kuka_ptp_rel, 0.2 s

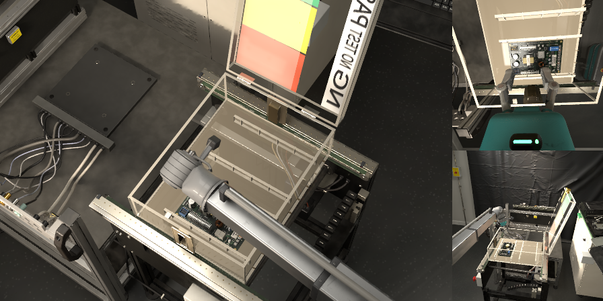R joints 6 242 263 -22 -88 -96, 1032 -169 996, 0 -38 -92, -100 -1 0, 44. Torso joints 677. Camera 519 395 2530, 29 -38 -88, -82 -56 -3

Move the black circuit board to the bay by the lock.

END
